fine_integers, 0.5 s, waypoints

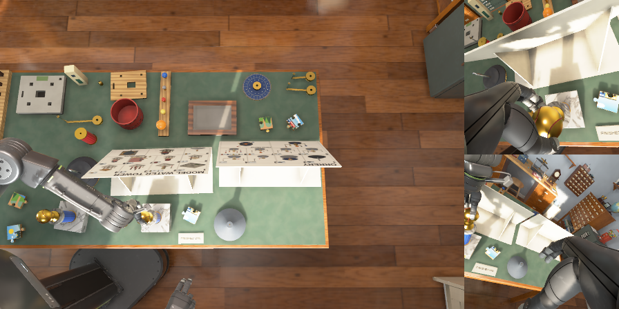R 400 -326 1197, 0 0 -100, 93 36 0, 72, tips 13 -4 105, 20 81 106, 6 82 105, -8 34 55, -18 33 50. L 439 -60 1023, -12 -51 -85, -20 -82 53, 43, tips 13 -11 104, 20 -67 105, 5 -67 105, -8 -33 55, -18 -33 49. Base. Camera 651 -281 2115, 14 14 -98, 70 -71 0
40011,-32568,119690,17793,25867,50,7237,1253,-352,10472,2045,8123,10557,562,8167,10514,-808,3430,5509,-1771,3273,4973,43871,-5974,102324,25685,-3081,-851,4344,1258,-1086,10401,1978,-6711,10502,535,-6668,10512,-799,-3348,5450,-1808,-3314,4925,0,0,0

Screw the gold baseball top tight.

40014,-32554,119696,17792,25861,37,7215,1240,-349,10473,2043,8115,10557,558,8099,10512,-809,3433,5515,-1752,3273,4981,44189,-6264,102287,21176,-16128,-4665,2764,1341,-2593,10213,1969,-5815,10401,527,-5761,10301,-795,-3343,5075,-1696,-3315,4622,-1,-7,-1
